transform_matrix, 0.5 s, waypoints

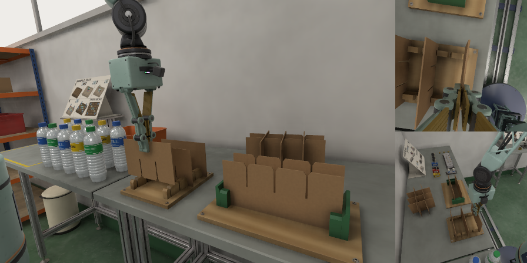R 387 -351 165, 0 0 -100, -100 -1 0, 2. Camera -53 -844 325, 80 56 -20, 56 -83 -7
matrix: 0.009 -1.000 0.003 0.387 -1.000 -0.009 -0.001 -0.351 0.001 -0.003 -1.000 0.165; gripper: 0.002

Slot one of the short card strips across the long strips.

matrix: -0.001 -1.000 0.002 0.387 -1.000 0.001 0.001 -0.382 -0.001 -0.002 -1.000 0.245; gripper: 0.000
